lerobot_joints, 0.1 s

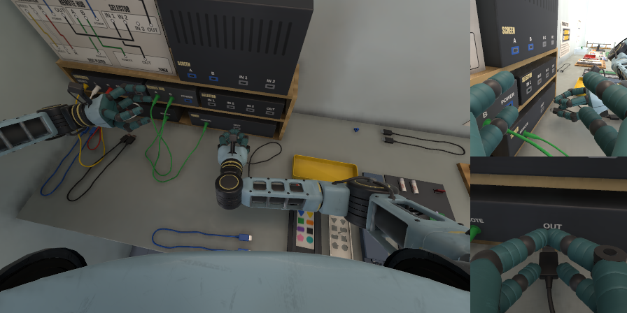R joints 37 17 -88 103 146 89 2, 484 3 862, 95 -5 -32, -6 -100 0, 0, tips 19 -6 130, 19 5 130, -19 15 130, -19 -15 130. L joints 77 69 -109 80 -164 -76 -34, 484 243 1005, 15 -98 9, -99 -15 1, 59, tips 19 38 131, 19 -38 131, -19 -38 131, -19 38 131. Torso joints 692. Base. Head 0 60. Camera 119 2 1375, 49 0 -87, 0 -100 0
{"right_j1.pos": 37.4, "right_j2.pos": 16.6, "right_j3.pos": -88.0, "right_j4.pos": 102.7, "right_j5.pos": 146.5, "right_j6.pos": 88.7, "right_j7.pos": 1.9, "right_grip.pos": 0, "right_thumb_x.pos": 18.6, "right_thumb_y.pos": -5.7, "right_thumb_z.pos": 129.6, "right_index_x.pos": 18.6, "right_index_y.pos": 4.6, "right_index_z.pos": 129.9, "right_middle_x.pos": -18.6, "right_middle_y.pos": 15.1, "right_middle_z.pos": 130.3, "right_ring_x.pos": -18.6, "right_ring_y.pos": -15.0, "right_ring_z.pos": 130.3, "left_j1.pos": 77.2, "left_j2.pos": 68.9, "left_j3.pos": -109.0, "left_j4.pos": 79.8, "left_j5.pos": -163.8, "left_j6.pos": -75.7, "left_j7.pos": -33.9, "left_grip.pos": 53, "left_thumb_x.pos": 18.5, "left_thumb_y.pos": 37.6, "left_thumb_z.pos": 131.2, "left_index_x.pos": 18.6, "left_index_y.pos": -38.0, "left_index_z.pos": 131.2, "left_middle_x.pos": -18.6, "left_middle_y.pos": -37.6, "left_middle_z.pos": 131.0, "left_ring_x.pos": -18.6, "left_ring_y.pos": 37.6, "left_ring_z.pos": 130.9, "t1.pos": 692.1, "forward.pos": 0.0, "left.pos": 0.0, "turn_left.pos": 0.0, "pan.pos": 0.1, "tilt.pos": 60.3}

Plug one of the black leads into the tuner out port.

{"right_j1.pos": 35.3, "right_j2.pos": 11.1, "right_j3.pos": -83.1, "right_j4.pos": 95.2, "right_j5.pos": 145.5, "right_j6.pos": 90.9, "right_j7.pos": 1.4, "right_grip.pos": 0, "right_thumb_x.pos": 18.6, "right_thumb_y.pos": 8.2, "right_thumb_z.pos": 122.7, "right_index_x.pos": 18.6, "right_index_y.pos": -17.2, "right_index_z.pos": 116.9, "right_middle_x.pos": -18.6, "right_middle_y.pos": -7.6, "right_middle_z.pos": 119.3, "right_ring_x.pos": -18.6, "right_ring_y.pos": 7.7, "right_ring_z.pos": 119.3, "left_j1.pos": 77.2, "left_j2.pos": 68.9, "left_j3.pos": -109.0, "left_j4.pos": 79.8, "left_j5.pos": -163.8, "left_j6.pos": -75.7, "left_j7.pos": -34.0, "left_grip.pos": 54, "left_thumb_x.pos": 18.5, "left_thumb_y.pos": 37.5, "left_thumb_z.pos": 131.3, "left_index_x.pos": 18.6, "left_index_y.pos": -38.3, "left_index_z.pos": 131.2, "left_middle_x.pos": -18.6, "left_middle_y.pos": -37.7, "left_middle_z.pos": 131.1, "left_ring_x.pos": -18.6, "left_ring_y.pos": 37.2, "left_ring_z.pos": 130.9, "t1.pos": 692.3, "forward.pos": 0.0, "left.pos": 0.0, "turn_left.pos": 0.0, "pan.pos": 0.0, "tilt.pos": 60.3}
